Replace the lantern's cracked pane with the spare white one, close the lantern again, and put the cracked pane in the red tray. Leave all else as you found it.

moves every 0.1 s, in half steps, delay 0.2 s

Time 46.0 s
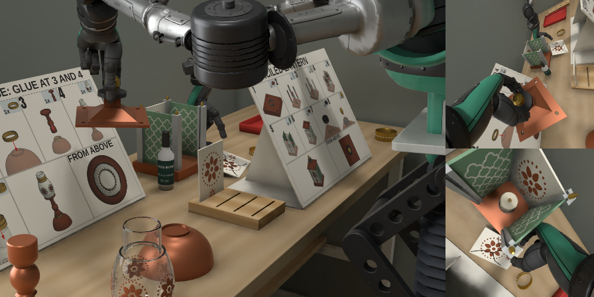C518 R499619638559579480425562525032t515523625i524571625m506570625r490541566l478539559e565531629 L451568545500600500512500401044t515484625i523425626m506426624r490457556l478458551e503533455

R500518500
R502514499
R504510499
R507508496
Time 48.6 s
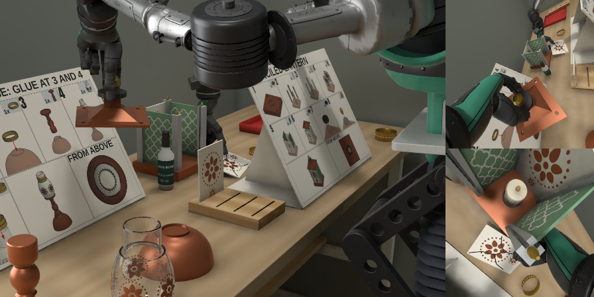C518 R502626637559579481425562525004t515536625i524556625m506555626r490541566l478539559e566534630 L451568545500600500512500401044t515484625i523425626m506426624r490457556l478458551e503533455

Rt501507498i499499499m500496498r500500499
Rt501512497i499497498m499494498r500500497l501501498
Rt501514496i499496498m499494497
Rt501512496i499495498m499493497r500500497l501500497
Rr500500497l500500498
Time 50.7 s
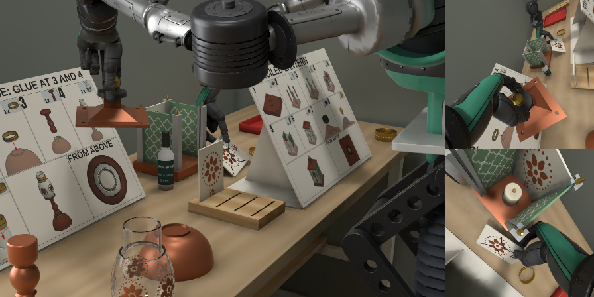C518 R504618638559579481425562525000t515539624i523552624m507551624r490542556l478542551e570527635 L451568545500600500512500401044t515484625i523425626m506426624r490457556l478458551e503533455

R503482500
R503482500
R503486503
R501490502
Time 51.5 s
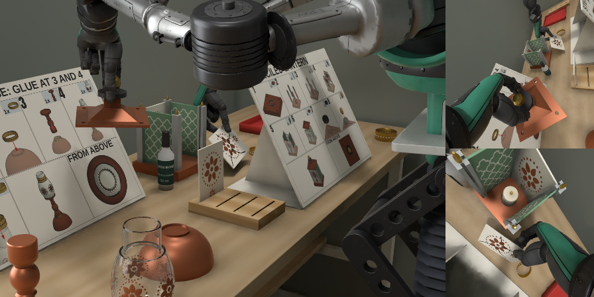C518 R505612638559579481425562525000t516539624i524552624m509551624r490543556l478542551e571523637 L451568545500600500512500401044t515484625i523425626m506426624r490457556l478458551e503533455

Re511520509
Re519536513
Rt503530485i497490495m496488494e520544512
Re518538506
Re515542503
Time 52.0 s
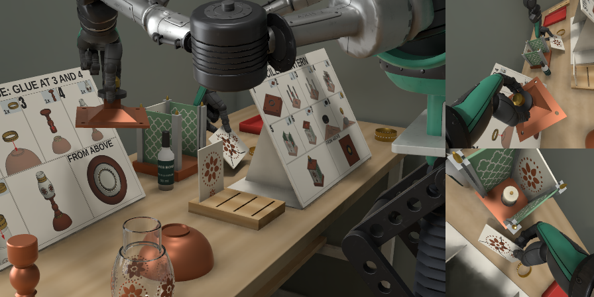C518 R505613638559579481425562525000t516539624i524552624m509551624r490543556l478542551e573527638 L452569545500600500512500401044t515484625i523425626m506426624r490457556l478458551e502533455

Re514542501
Re513544497
Re510544494
Re509542492
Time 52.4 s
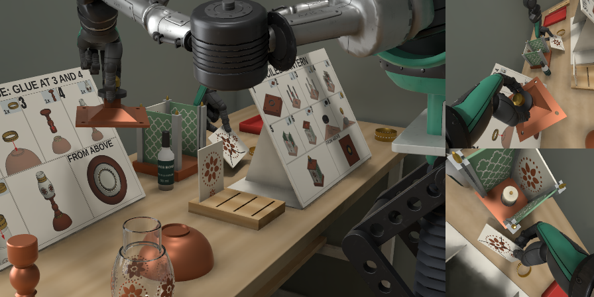C518 R505612638558579481425562525000t516539624i525552624m509551624r490543556l478542551e576535639 L452568545500600500512500401044t515484625i523425626m506426624r490457556l478458551e502533455

Re507542489
Re507542486
Re504542483
Re503542479
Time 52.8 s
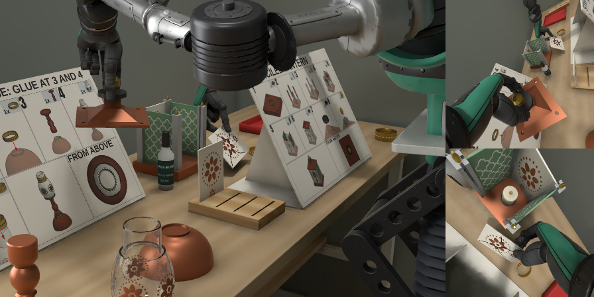C518 R505612639558579480425562525000t516539624i525552624m509551624r490543556l478542551e578544638 L452569545500600500512500401044t515484625i523425626m506426624r490457556l478458551e502533455

Re501540476
Re498538473
R503498500e499534474
R505490503501500502500
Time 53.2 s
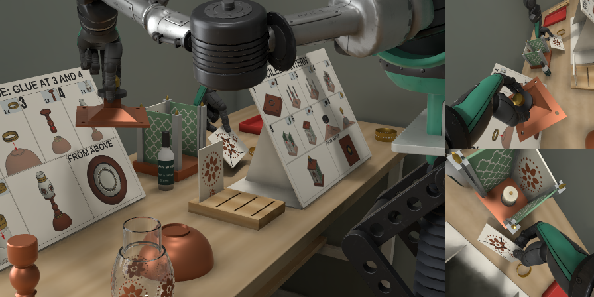C518 R505612639558579480425562525000t516539624i525552624m509551624r490543556l478542551e578552634 L451568545500600500512500401044t515484625i523425626m506426624r490457556l478458551e503533455

R508480509
R513470515503502503500
R517460520502502506500
R522456526502504506500
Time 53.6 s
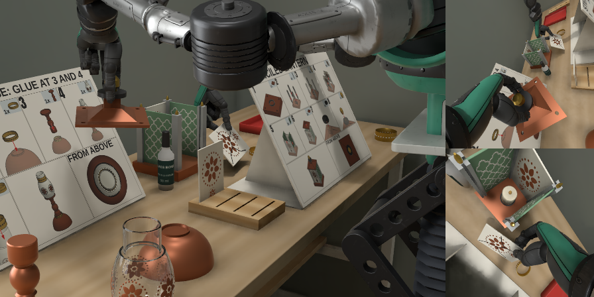C518 R505611639558579481425561525000t516539624i525552624m509551624r490543556l478542551e579556632 L451568545500600500512500401044t515484625i523425626m506426624r490457556l478458551e503533455

R523454528501504507500i497491497
R524462532501504507500
R525468536502504509500
R526474541504504507500t503530485i497490495
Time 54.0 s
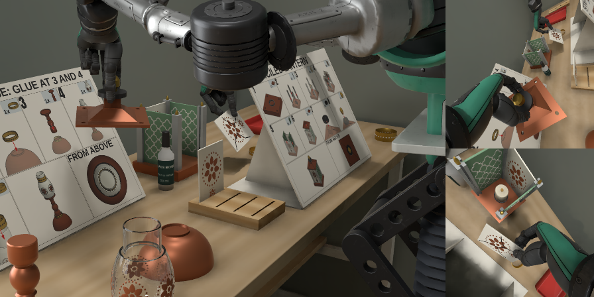C518 R509602644554582481423557528000t516539624i525552624m509551624r490543556l478542551e585556637 L451568545500600500512500401044t515484625i523425626m506426624r490457556l478458551e503533455

R526474543505504509500
R527476545503504510500
R529478546503504510500
R532480547503504510500
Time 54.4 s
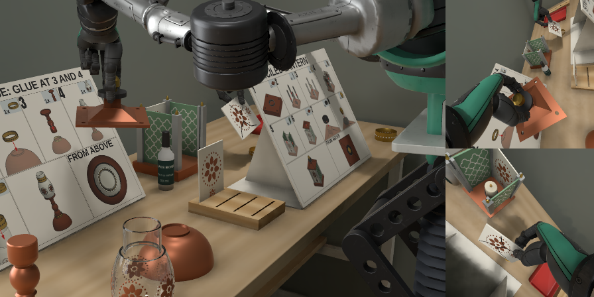C518 R514596653547586482420550532000t516540624i524552624m509551624r490543556l478542551e595554642 L451568545500600500512500401044t515484625i523425626m506426624r490457556l478458551e503533455

R531480549505504512500
R531482549505504512500
R530482551505504512500
R531484552505504512500
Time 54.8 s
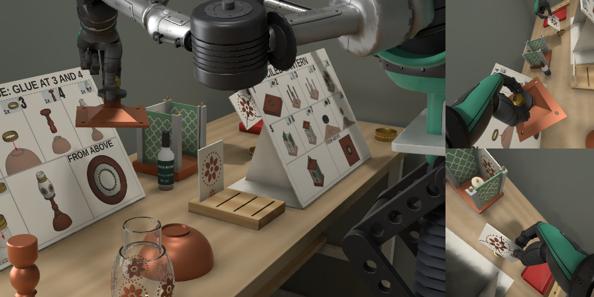C518 R519593662541590483417544535000t516540624i524552624m509551624r490543556l478542551e601554645 L451568545500600500512500401044t515484625i523425626m506426624r490457556l478458551e503533455

R532486554506504513500
R534488553507504512500
R533488551506504513500
R531488549506504513500
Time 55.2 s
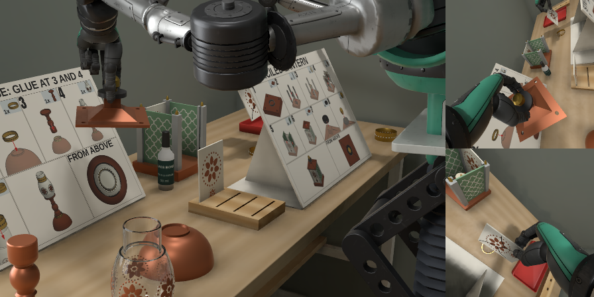C518 R525590673532594485415535539000t516540624i524552624m509551624r490543556l478542551e610552648 L451568545500600500512500401044t515484625i523425626m506426624r490457556l478458551e503533455

R533490551506504513500
R534490553507504515500
R536492556507504515500
R538492557509504514500
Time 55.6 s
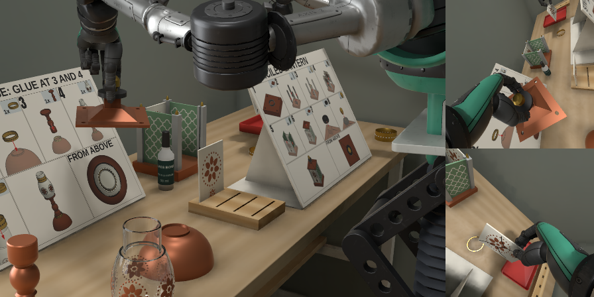C518 R531588683523597488413526543000t516540624i524552624m509551624r490543556l478542551e619550650 L451568545500600500512500401044t515484625i523425626m506426624r490457556l478458551e503533455

R538492557509504514500
R536492558509504516500
R536492558509504516500
R536494556509504516500
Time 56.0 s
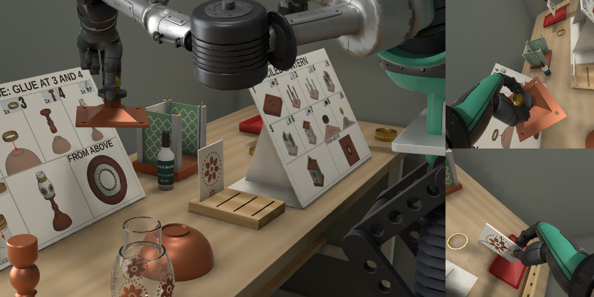C518 R538586695513599494413514546000t516540624i524552624m509551625r490543556l478542551e627548650 L452568545500600500512500401044t515484625i523425626m506426624r490457556l478458551e503533455

R535494554510504518500
R533496551510504518500
R530494548510504518500
R526496541511504517500
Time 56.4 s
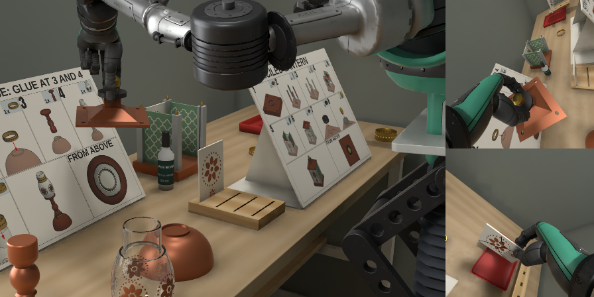C518 R545585708499600500413499549000t516540624i524552624m509551625r490543556l478542551e637545650 L451568545500600500512500401044t515484625i523425626m506426624r490457556l478458551e503533455

R524498535511504517500
R519500526511502517500
R517500523511502519500
R511506519511502519500e525504489
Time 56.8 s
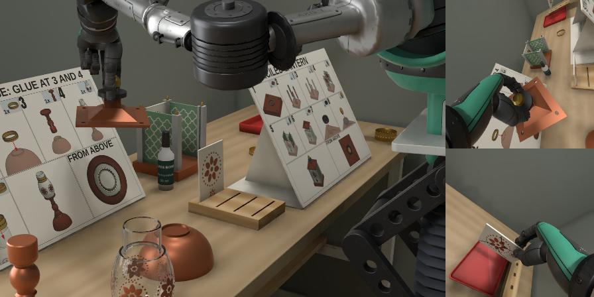C518 R549585716489599507415487551000t516540624i524553624m509551625r490543556l478542551e641544649 L451568545500600500512500401044t515484625i523425626m506426624r490457556l478458551e503533455

R510510518512504521500
R508514519514504520500i497491496m496487493
R507516518514504520500
R506518516512502521500e502550475
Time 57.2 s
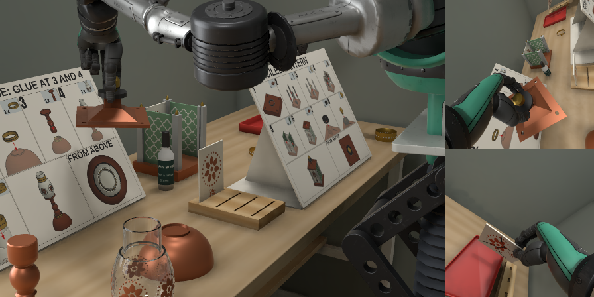C518 R551585721476596515419471551000t516540624i524553624m509551625r490543556l478542551e646545647 L452569545500600500512500401044t515484625i523425626m506426624r490457556l478458551e502533455

R506520513514502522500
R506524510514504522500
R505524509514504520500
R504526505513502518500
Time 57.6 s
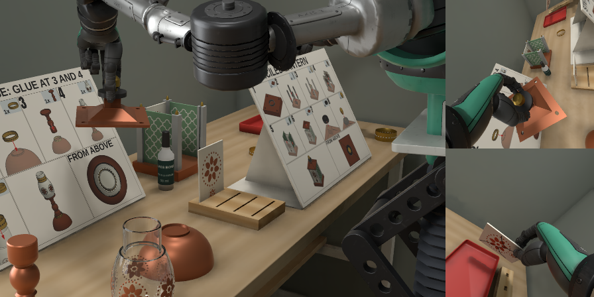C518 R552589724462589524425455549000t516540624i523553624m509551625r490543556l478542551e648554642 L451568545500600500512500401044t515484625i523425626m506426624r490457556l478458551e503533455

R504528502513500518500
R502532496513496518500
R498536491511492517500
R494540487510488515500
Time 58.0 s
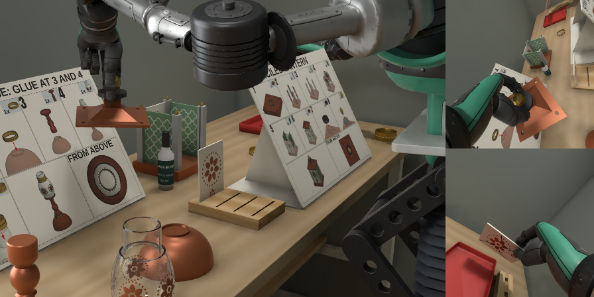C518 R553594726451581532433441545000t516540624i523553624m509551625r490543556l478542551e646564636 L452568545500600500512500401044t515484625i523425626m506426624r490457556l478458551e503533455

R493540485512486514500
R493532485509488511500
R494522490506492508500
R498510494
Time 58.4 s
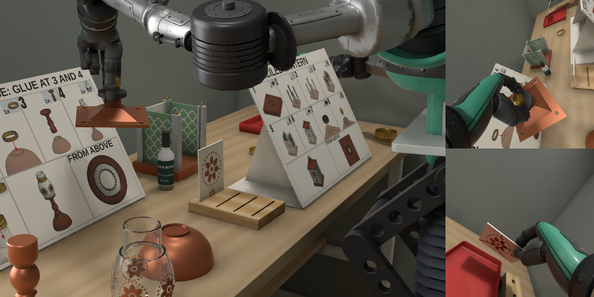C518 R551602724440573534437431536000t516540624i523553624m509551625r490543556l478542551e636576628 L452568545500600500512500401044t515484625i523425626m506426624r490457556l478458551e503533455

R500504497501498502500
hold
hold
hold
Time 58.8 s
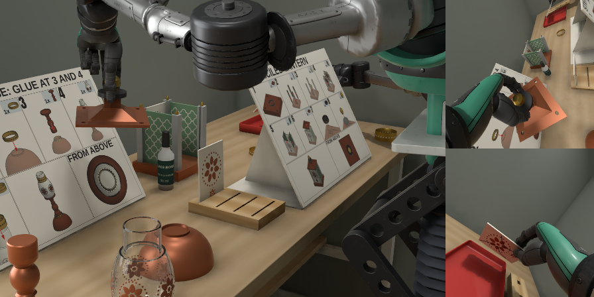C518 R550604722436569534438428531000t516540624i523553624m509551625r490543556l478542551e632579626 L451568545500600500512500401044t515484625i523425626m506426624r490457556l478458551e502533455

R497502497
R496504495502498499500
R494510492t502530485m496486493
R492512491503498500500
R491518489503498500500
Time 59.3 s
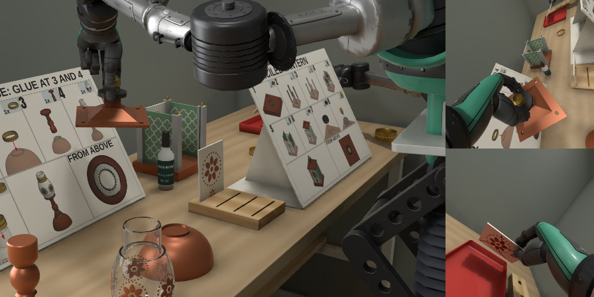C518 R550605722436569534438428531000t516540624i523553624m509551625r490543556l478542551e632579626 L451568545500600500512500401044t515484625i523425626m506426624r490457556l478458551e502533455

R491518492
R493522495502498499500
R497520497
R500520500
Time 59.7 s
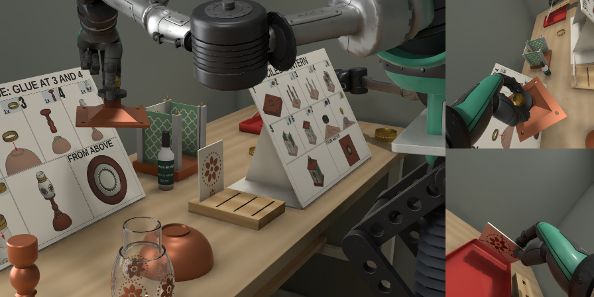C518 R548608720436569534437428529000t516540624i523553624m508551625r490543556l478542551e629580625 L451568545500600500512500401044t515484625i523425626m506426624r490457556l478458551e503533455

R502522499
R502522499
R502520499
R500516500
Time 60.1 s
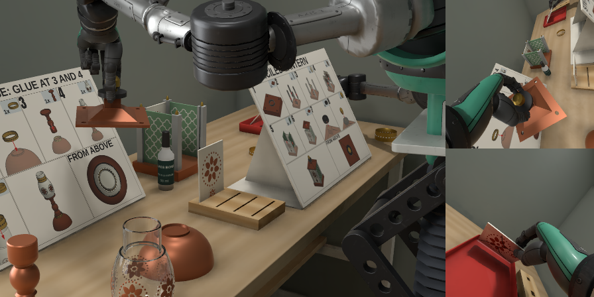C518 R548613720436569534437428528000t516540624i523553624m508551625r490543556l478542551e627581625 L452568545500600500512500401044t515484625i523425626m506426624r490457556l478458551e503533455

R500510500
hold
hold
R500500500
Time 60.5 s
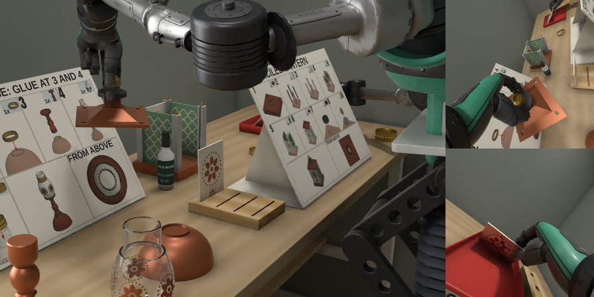C518 R548617720436569534437428528000t516540624i523553624m508551625r490543556l478542551e625581624 L451568545500600500512500401044t515484625i523425626m506426624r490457556l478458551e502533455

hold
hold
R503502500t500524489i499493498m497489494
R504504499t499519492i500495498m497491495
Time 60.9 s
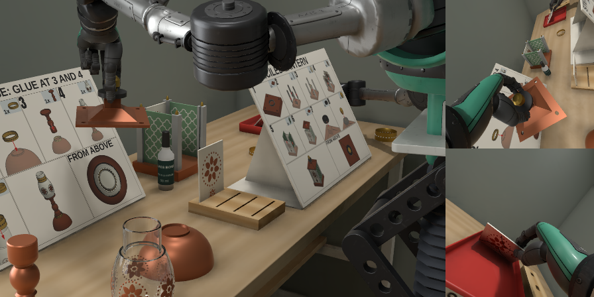C518 R548617720436569534437428528000t516540624i523553624m508551625r490543556l478542551e625581625 L451568545500600500512500401044t515484625i523425626m506426624r490457556l478458551e502533455

R506506498t499515494i500496499m497493497
R506508495t499513495i499498499m499495497
R509512492t499511496m500497498
R512514493t500509496i499498499
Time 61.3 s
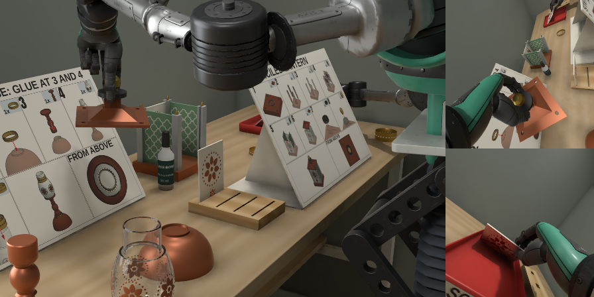C518 R548618719436569534437428528000t515540624i524554625m506552625r490543556l478542551e625581624 L451568545500600500512500401044t515484625i523425626m506426624r490457556l478458551e502533455

R512516493t500508497m499497499
R510516494
R509516492t500508498i500499500
R509516495t500507498m500498499r499500501l500500501
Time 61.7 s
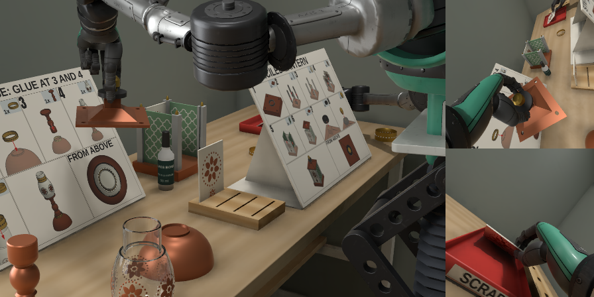C518 R550620718436569534437428528000t515539624i523554625m506552625r490543556l478542551e625582623 L452568545500600500512500401043t515484625i523425626m506426624r490457556l478458551e503533455

R507516496
R505514496l501499501
R505514496r500500501l501499501
R505512496
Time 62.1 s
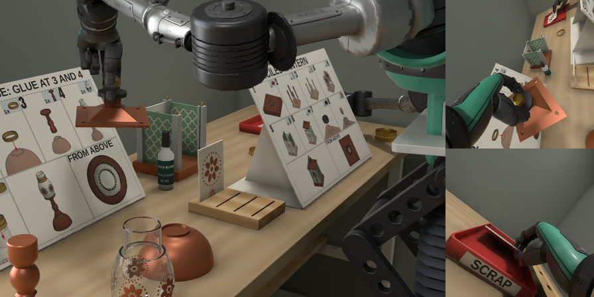C518 R552624717436569534437428528001t514538624i524554625m506553625r489543557l478541552e625582622 L452568545500600500512500401043t515484625i523425626m506426624r490457556l478458551e503533455

R503508497
R502506499m500496499
Rt500507498r500499501
hold
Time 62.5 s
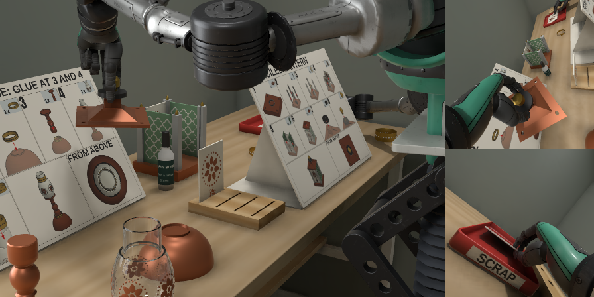C518 R553625716436569534437427528002t515538624i524555625m506554625r490543558l479541553e624583622 L452568545500600500512500401043t515484625i523425626m506426624r490457556l478458551e503533455

hold
Rt500504499i500499500m500498499
Rt500501500i500501500m500500499r500501500
Rt500499500m500501500
Rt500499500i500502500m500502500
